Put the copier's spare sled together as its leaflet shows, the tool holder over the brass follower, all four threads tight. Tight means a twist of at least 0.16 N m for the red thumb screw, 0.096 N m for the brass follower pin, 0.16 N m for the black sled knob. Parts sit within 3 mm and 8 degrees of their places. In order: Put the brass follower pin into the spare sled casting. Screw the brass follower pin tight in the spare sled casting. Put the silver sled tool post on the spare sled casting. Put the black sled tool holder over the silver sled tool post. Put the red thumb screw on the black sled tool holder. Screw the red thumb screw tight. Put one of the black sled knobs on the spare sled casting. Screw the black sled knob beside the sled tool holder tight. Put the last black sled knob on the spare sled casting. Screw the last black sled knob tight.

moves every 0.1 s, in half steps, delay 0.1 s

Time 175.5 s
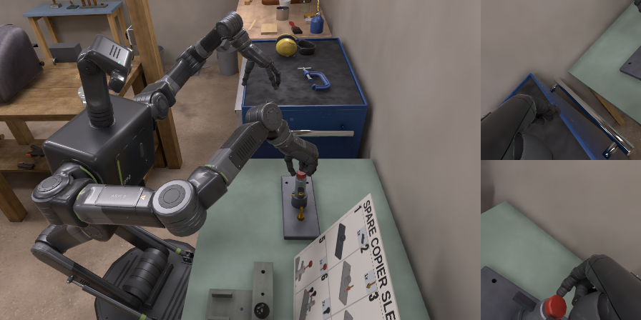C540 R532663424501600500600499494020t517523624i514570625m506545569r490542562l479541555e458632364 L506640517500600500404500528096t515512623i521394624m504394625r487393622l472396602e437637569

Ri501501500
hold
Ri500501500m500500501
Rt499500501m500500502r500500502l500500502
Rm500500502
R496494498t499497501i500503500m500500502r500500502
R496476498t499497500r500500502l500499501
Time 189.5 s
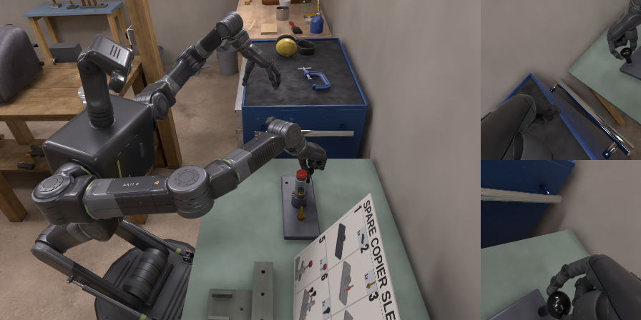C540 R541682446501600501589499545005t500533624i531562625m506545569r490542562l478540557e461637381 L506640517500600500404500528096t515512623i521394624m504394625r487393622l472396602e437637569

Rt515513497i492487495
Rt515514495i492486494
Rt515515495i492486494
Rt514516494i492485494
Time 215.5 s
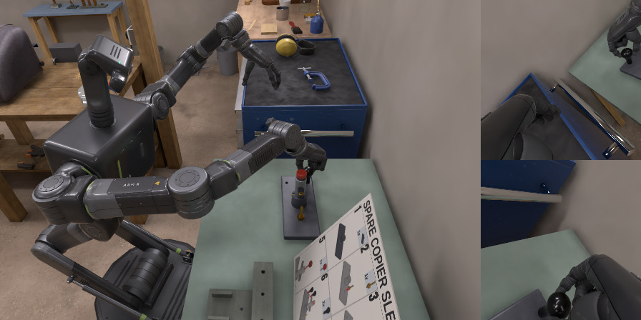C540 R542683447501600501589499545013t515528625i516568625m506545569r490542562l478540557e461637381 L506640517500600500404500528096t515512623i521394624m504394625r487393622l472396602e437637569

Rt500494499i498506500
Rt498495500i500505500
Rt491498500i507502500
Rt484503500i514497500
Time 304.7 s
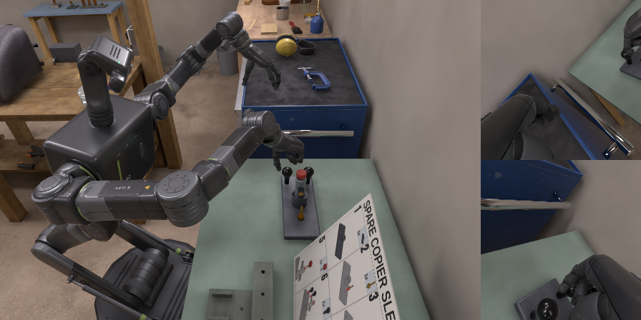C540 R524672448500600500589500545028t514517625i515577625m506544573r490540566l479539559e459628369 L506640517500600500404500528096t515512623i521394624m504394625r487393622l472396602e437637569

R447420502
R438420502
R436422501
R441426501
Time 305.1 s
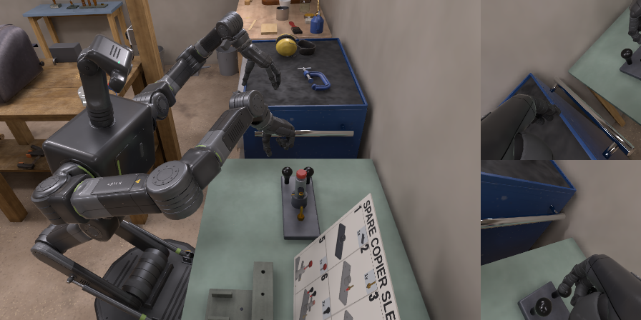C540 R514656448500600500589500545028t514517625i515577625m506544574r490540566l479539559e456618366 L506640517500600500404500528096t515512623i521394624m504394625r487393622l472396602e437637569

R450438501
R464456500
R479476501
R491490500
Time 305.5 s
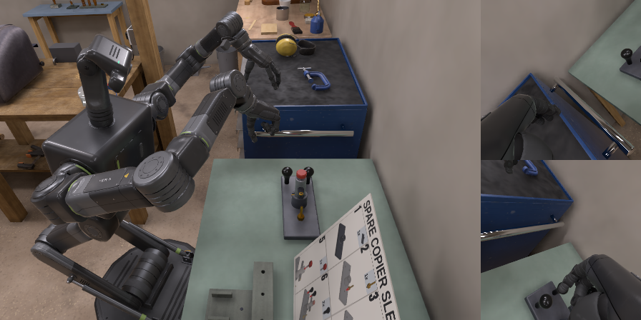C540 R505645448500600500589500545028t514517625i515577625m506544574r490540566l479539559e453613365 L506640517500600500404500528096t515512623i521394624m504394625r487393622l472396602e437637569

hold
hold
hold
hold
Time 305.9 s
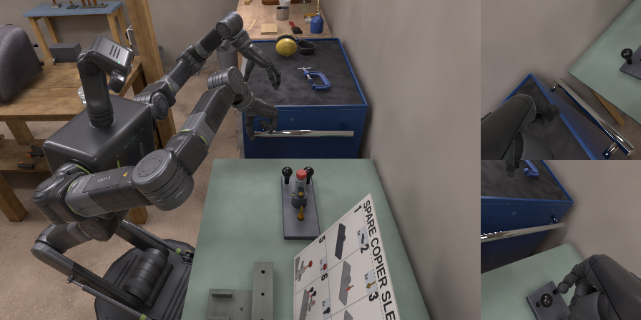C540 R505645449500600500589500545028t514517625i515577625m506544574r490540566l479539559e453613365 L506641517500600500404500528096t515512623i521394624m504394625r487393622l472396602e437637569

hold
hold
hold
hold
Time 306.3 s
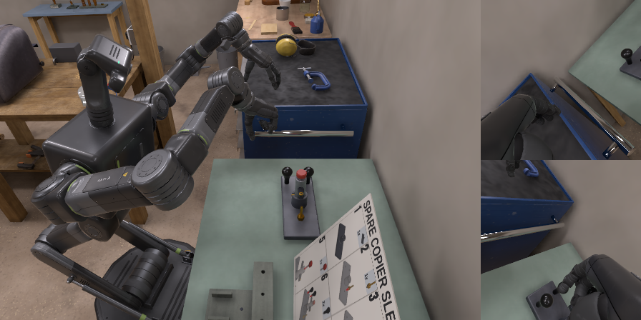C540 R505645449500600500589500545028t514517625i515577625m506544574r490540566l479539559e453613365 L506640517500600500404500528096t515512623i521394624m504394625r487393622l472396602e437637569

done
